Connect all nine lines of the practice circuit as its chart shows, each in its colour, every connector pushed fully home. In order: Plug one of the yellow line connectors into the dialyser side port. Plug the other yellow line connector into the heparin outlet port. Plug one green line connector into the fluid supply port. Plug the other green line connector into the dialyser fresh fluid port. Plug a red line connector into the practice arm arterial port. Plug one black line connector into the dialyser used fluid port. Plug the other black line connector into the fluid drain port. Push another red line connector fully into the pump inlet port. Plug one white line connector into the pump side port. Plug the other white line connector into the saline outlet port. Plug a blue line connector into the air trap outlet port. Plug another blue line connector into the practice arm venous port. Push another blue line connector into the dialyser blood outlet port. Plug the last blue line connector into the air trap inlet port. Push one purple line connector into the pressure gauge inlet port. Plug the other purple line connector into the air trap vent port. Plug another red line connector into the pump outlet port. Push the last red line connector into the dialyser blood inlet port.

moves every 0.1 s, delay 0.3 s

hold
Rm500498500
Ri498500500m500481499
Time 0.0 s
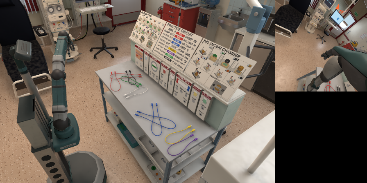C540 R347698617499600500494500600096t515488623i521606624m504606625e358689511

Ri496500500m500456485
Ri495500500m501445462
Rm502458456
Ri498500500m502482468
hold
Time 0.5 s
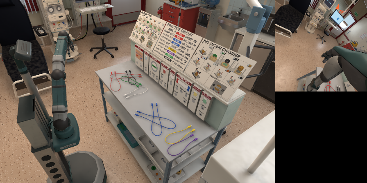C540 R347698617499600500494500600077t515488623i517605624m505553600e358689511

Rm500499494
Rm500500496
R500499500
R500496500m500500498e500496500
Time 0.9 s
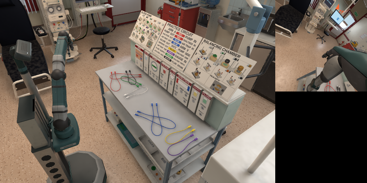C540 R347698617499600500494500600072t515488623i516605624m506544578e358689511

R500491500e500490499
R500486499e500485499
R500483499e500483499
R500480500e500481501
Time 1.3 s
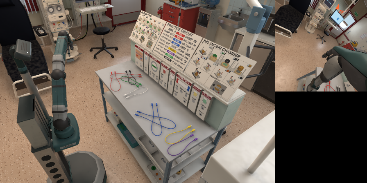C540 R347696617499600500494500600072t515488623i516605624m506544574e358687511

R500476500e500481503
R500474500e500482505
R500475500e500482504
R500479500e500480501
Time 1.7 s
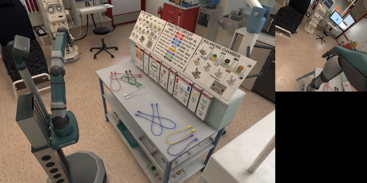C540 R347685617499600500494500600072t515488623i516605624m506544574e358679511

R500479500e500479500
R500479500e500478500
R500478500e500478500
R501478500e500478500
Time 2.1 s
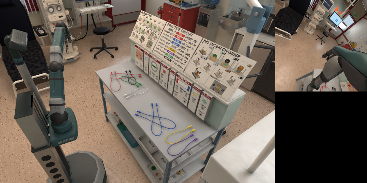C540 R347677617499600500494500600072t515488623i516605624m506544574e358671512

R501477499e500479500
R500479500e500479500
R500480500e500478499
R500479500e500478500
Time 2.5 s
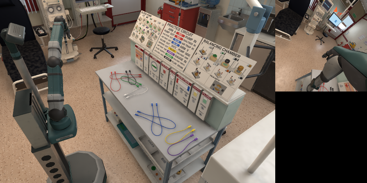C540 R347668617499600500494500600072t515488623i516605624m506544574e358662513

R500479499e500478499
R500480500e500479499
R500479500e500479500
R500477500e500479501
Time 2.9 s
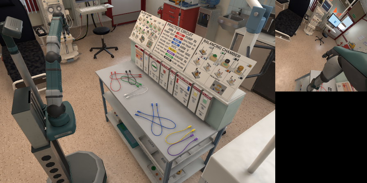C540 R347658617499600500494500600072t515488623i516605624m506544574e358653512

R500477499e500479500
R500480500e500479499
R500480500e500479499
R500479500e500479499
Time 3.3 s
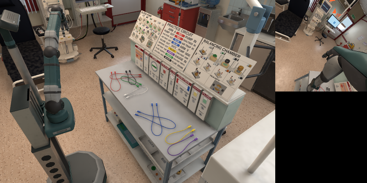C540 R347649617499600500494500600072t515488623i516605624m506544574e358644513

R500478499e500479500
R500479499e500479499
R500480500e500479499
R501480500e500479500
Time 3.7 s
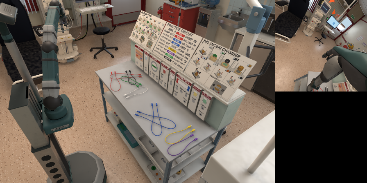C540 R347641617499600500494500600072t515488623i516605624m506544574e358635512

R501479500e500480500
R500479500e500479500
R500481500e500477497
R500485500e500474494
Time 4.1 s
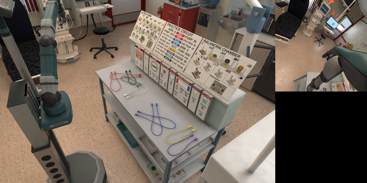C540 R347631617499600500494500600072t515488623i516605624m506544574e358626512

R500489499e500481495
R500494499e500491498
hold
hold
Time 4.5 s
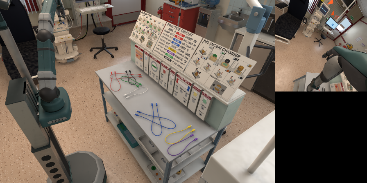C540 R347625617499600500494500600072t515488623i516605624m506544574e358616511

R510506493500502500500t500509501i499491501
R520514485500504500500t500512501i499489501
R529519477500505500500t500513501i500487501
R534523473500506500500t500510497i500487491
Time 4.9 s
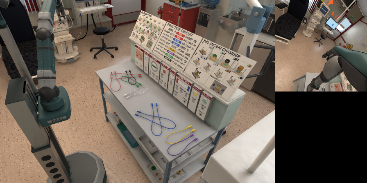C540 R348626616499600500495500600069t515490624i515603625m506544574e359614508

R537525472500507500500t500509494i500494497
R538525471500508500500t500506493i500495492
R539527469500508500500t500503494i500499496
R539529469500508500500t500502499i500498500
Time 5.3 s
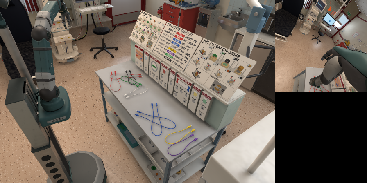C540 R361636606499600501504500600044t515506622i515585620m506544574e362605491

R539529470499508500500t499501498i500500499
R539527472499509500500t497501499
R539526472500509500500t500500498
R538526471500509500500
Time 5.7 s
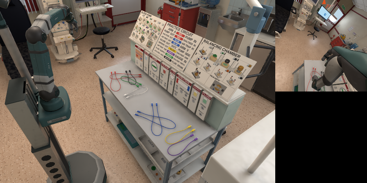C540 R377648593499600501516499599040t515509617i515584619m506544574e364602476

R539526470499510500500
R540526471499510500500
R542526472500510499500
R543527471500511499500
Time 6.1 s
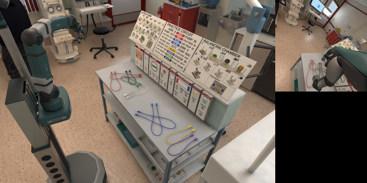C540 R394661580499600501532500595039t515510615i515584616m506544574e363601468

R542527470500511499500
R541528471499511500500
R540529472499511500500
R540529472500511500500
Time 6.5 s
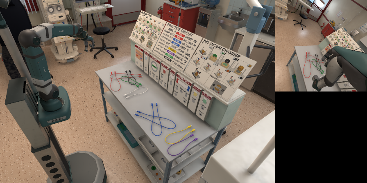C540 R409671570499600501545499589039t515509615i515584616m506544574e362600464

R539529471500511499500
R539528470500511499500
R540527470500512500500
R540527470500512500500
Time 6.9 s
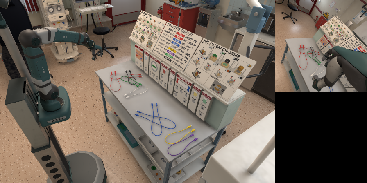C540 R424684558499600501559500581040t515509615i515584616m506544574e364600465

R540528469500511499500
R539528468500511499500
R536527464499512500500
R532526460499512500500
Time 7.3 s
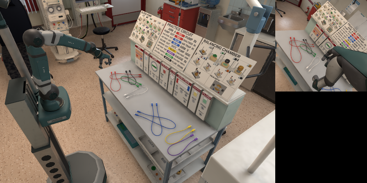C540 R440695547499600501572499569040t515509615i515584616m506544574e368601468

R526526457500511499500
R520526456500511499500
R516526453500511499500
R513527451499512500500
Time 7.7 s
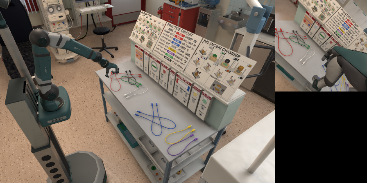C540 R453708529500600501584500554040t515509615i515584616m506544574e374602470

R510527449499512500500
R507527447499512499500
R505526447499512499500
R505525448499513500500
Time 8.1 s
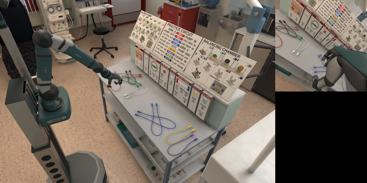C540 R458718512500600502591500541040t515509615i515584616m506544574e378602470

R504525448499513500500
R504525447499513500500
R504525448499514500500
R504526449500514500500
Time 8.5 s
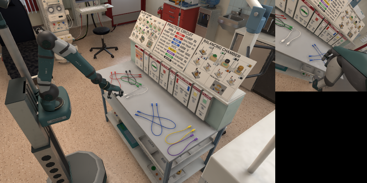C540 R459729491500600501597500524040t515509615i515584616m506544574e384604468

R503523453499513500500
R503517458499511500500
R502509473
R501504488499502499500
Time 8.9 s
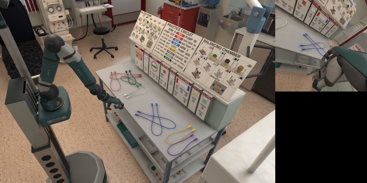C540 R460739472500600501600500504040t515509615i515584616m506544574e395607464

hold
hold
hold
hold
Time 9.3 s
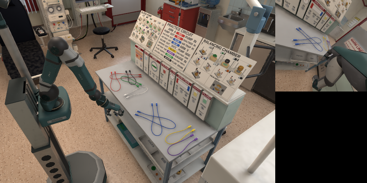C540 R461742465501600501600499498040t515509615i515584616m506544574e398608461

hold
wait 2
B503500498
B511500492
R501500500 B523500483
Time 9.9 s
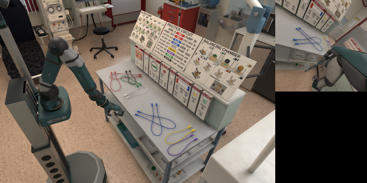C540 R461742465501600500600499498040t515509615i515584616m506544574e398608461

B535499474
R503501500 B546499466
B554498461
B561498456
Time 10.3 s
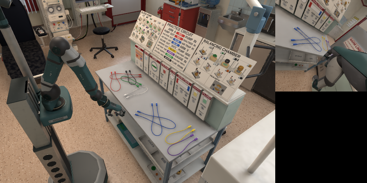C540 R467742464501600500600499495040t515509615i515584616m506544574e406608463

B565497453
R501500499 B566497452
R500500499 B564497454
B560498457
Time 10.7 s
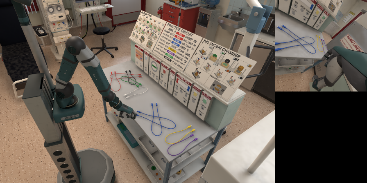C540 R489742458501600500599499483040t515509615i515584616m506544574e430608464

B555498461
B546498466
B536499474
B525499484
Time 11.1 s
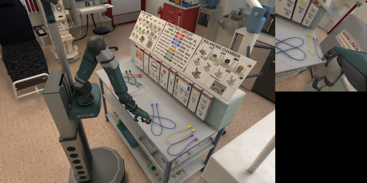C540 R514742448501600500595499470040t515509615i515584616m506544574e454608462

R498499501 B513500492
B503500500
B499500508
B499500515
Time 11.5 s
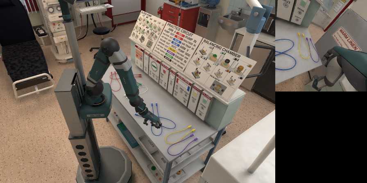C540 R526742441501600500593499463040t515509615i515584616m506544574e465608461

B500500521
B500500528
B500500535
B500500542
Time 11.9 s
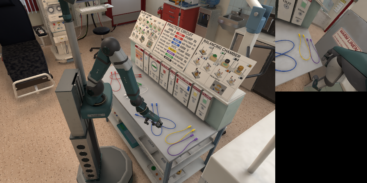C540 R527742446501600500594499467040t515509615i515584616m506544574e466608462

B500500548
R501500501 B499500554
R500500501 B499500559
B500500564
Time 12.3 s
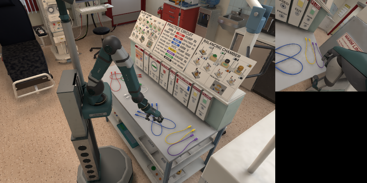C540 R529742457501600500597499477040t515509615i515584616m506544574e467608468

B500500568
B500500572
B500500576
B500500579
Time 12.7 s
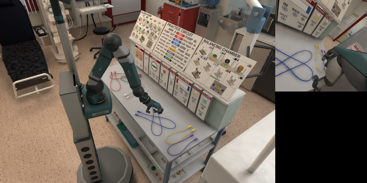C540 R530742478501600500600499495040t515509615i515584616m506544574e466608478

B500500581
B500500583
B500500585
B499500586
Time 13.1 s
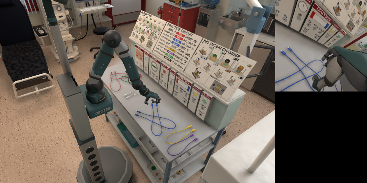C540 R525742507501600501598499520040t515509615i515584616m506544574e464608489

B499500586
B500500586
B500500585
R500500501 B500500584
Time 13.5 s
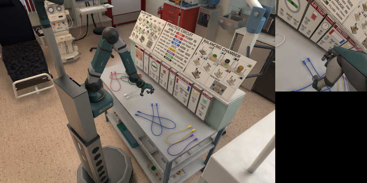C540 R512742533500600501590499544040t515509615i515584616m506544574e458608500

B500500582
B500500578
B500500575
B500500571
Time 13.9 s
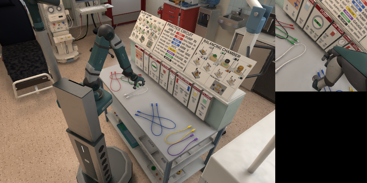C540 R494742555500600501576499565040t515509615i515584616m506544574e450608510

B500500567
B499500562
B499500558
B500500552
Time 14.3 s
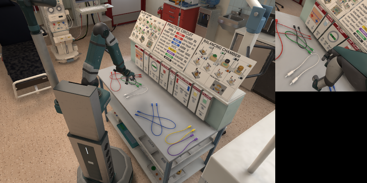C540 R477742568500600501562499578040t515509615i515584616m506544574e441608516

R500500500 B500500546
B500500540
B500500534
B500500527
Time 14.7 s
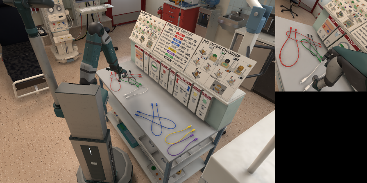C540 R461742577500600501548499588040t515509615i515584616m506544574e434608519

R501500500 B500500520
B500500513
hold
hold
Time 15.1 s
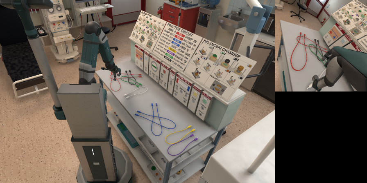C540 R451742580500600501540499592040t515509615i515584616m506544574e430608521

hold
R517501502501505501500 B500500500
R534501504502511501500
R547501505502514502500
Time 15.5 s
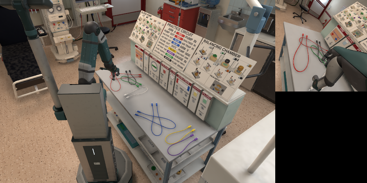C540 R449742581500600501538499592040t515509615i515584616m506544574e429608521

R553502504502516502500
R555502500502516502500
R554503495503516502500
R553504487504517501500
